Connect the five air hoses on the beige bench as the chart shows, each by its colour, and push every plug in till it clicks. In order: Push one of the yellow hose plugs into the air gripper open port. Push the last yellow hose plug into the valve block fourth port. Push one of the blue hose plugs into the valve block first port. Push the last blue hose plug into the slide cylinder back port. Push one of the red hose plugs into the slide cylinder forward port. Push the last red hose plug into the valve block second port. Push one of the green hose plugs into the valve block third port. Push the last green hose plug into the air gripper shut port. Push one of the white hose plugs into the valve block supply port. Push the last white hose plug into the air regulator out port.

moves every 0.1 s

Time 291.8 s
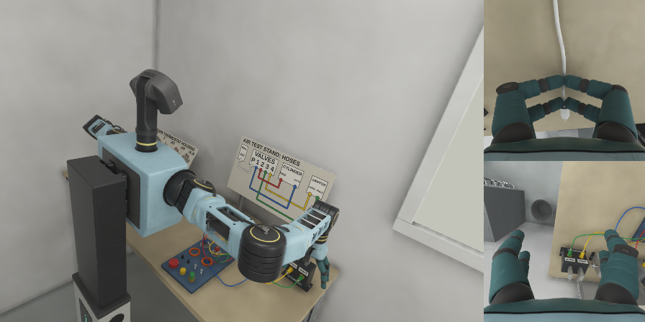C524 R579666418499600500413499550112t519434631i519566631m481566631r481434631e528604362 L418715534500600500563500423000t519506611i519492611m481493611r481507611e355618547

L514475528500514500500
L518467536500519500500
L519463537500522500500
L517462533500524500500
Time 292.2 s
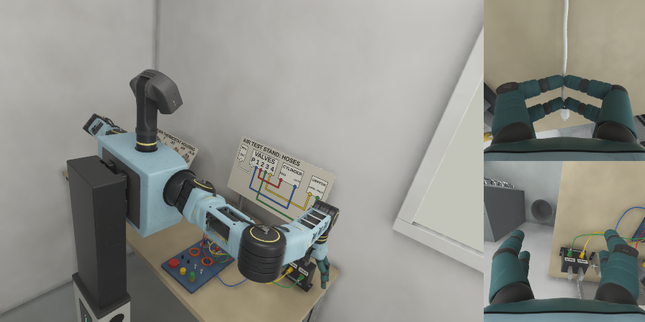C524 R579666418499600500413500550112t519434631i519566631m481566631r481434631e528604362 L423706544499600500549500413000t519506611i519492611m481493611r481507611e355617548

L513463526500525500500t500496497
L509465521500526500500i500506496m500505496r500495496
L506467517500526500500m500506496r500494496
L505469515500526500500
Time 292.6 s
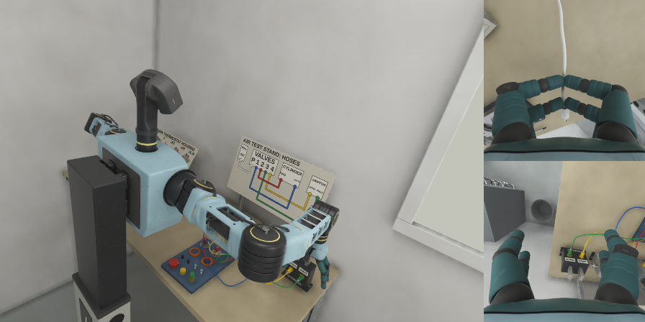C524 R579666418499600500413499550112t519434631i519566631m481566631r481434631e528604362 L427695551500600500524500403000t519506611i519492611m481493610r481507610e355615548

L505471513500525500500i500507495
L505472512500525500500
L504473511500525500500
L503473510500525500500
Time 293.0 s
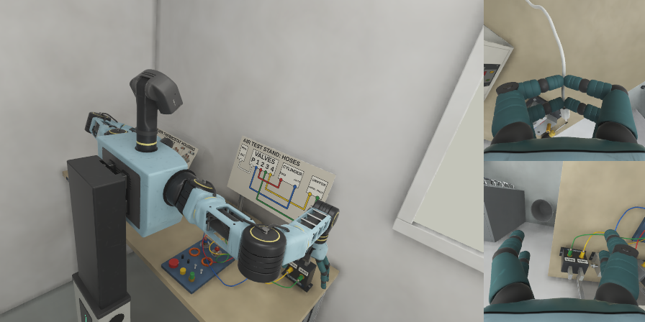C524 R579666418499600500413499550112t519434631i519566631m481566631r481434631e528604362 L429686555500600500497500400000t519506611i519492610m481493610r481507610e355614548

L502474509500526500500
L502474508500526500500
L501474507500526500500
L501474506500525500500
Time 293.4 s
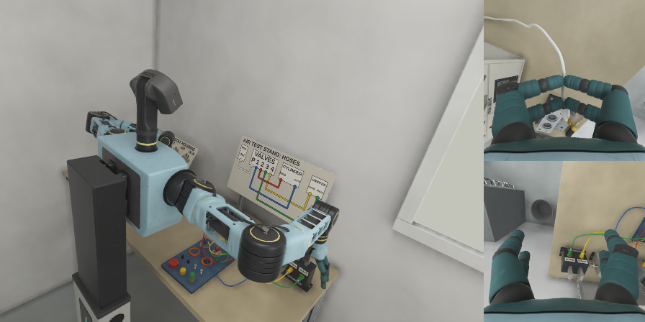C524 R579666418499600500413500550112t519434631i519566631m481566631r481434631e528604362 L430678558500600500470500405000t519506611i519492610m481493610r481507610e355613548

L502474504500525500500
L502474503500525500500
L502473503501525501500
L502473503501525501500
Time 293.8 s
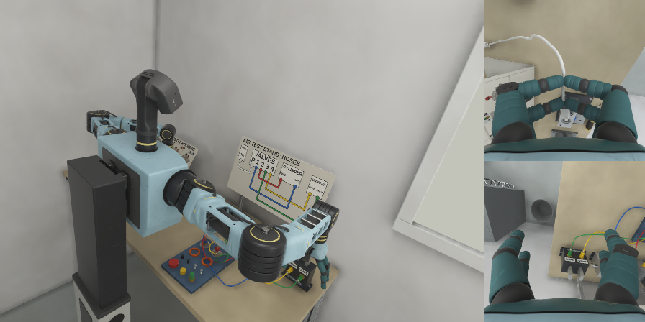C524 R579666418499600500413500550112t519434631i519566631m481566631r481434631e528604362 L431670560500600500446500416000t519506611i519492610m481493610r481507610e355612548

L502473502502525501500
L502474502502525501500
L502474502502526501500r500494496
L502475502501526501500
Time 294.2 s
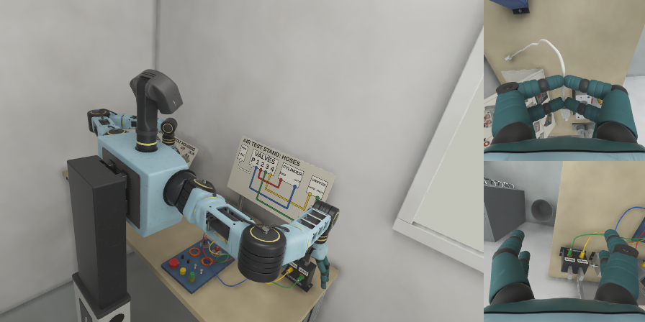C524 R579666418499600500413500550112t519434631i519566631m481566631r481434631e528604362 L432662561499600503426501433000t519506611i519492610m481493610r481507610e357611549

L503474501501526501500
L503474501502525501500
L503474500502525501500
L503474500502525501500
